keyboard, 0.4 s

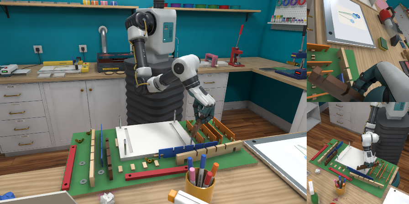R 197 369 701, -10 99 -2, 89 8 -46, 7, tips 15 34 124, 24 56 126, 6 57 125, -10 43 56, -22 41 51. Base. Camera 522, 1 39 92, 100 -2 0

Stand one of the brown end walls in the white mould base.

> a33 w35 i1 q16 j2 x7
